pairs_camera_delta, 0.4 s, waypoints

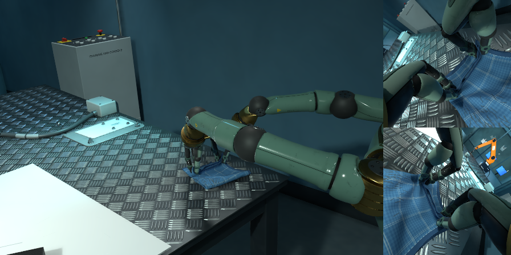R 84 92 1139, -1 91 41, -91 -18 38, 0, tips 13 31 105, 17 43 106, 4 41 106. L 10 116 1095, 10 95 31, 34 26 -90, 0, tips 14 -32 105, 18 -43 106, 3 -41 106. Camera 1344, -7 -93 -37

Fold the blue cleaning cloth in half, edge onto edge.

R: position x=+8 y=-20 z=-20 rotation rx=+0.1 ry=+0.0 rz=+0.0 thumb thumb_x=+1 thumb_y=+11 thumb_z=-4 index index_x=+0 index_y=-8 index_z=-3 middle middle_x=+0 middle_y=-4 middle_z=-2 | L: position x=+9 y=-19 z=-22 rotation rx=+1.7 ry=-0.1 rz=+1.2 thumb thumb_x=+0 thumb_y=-11 thumb_z=-4 index index_x=-1 index_y=+7 index_z=-3 middle middle_x=+0 middle_y=+4 middle_z=-2
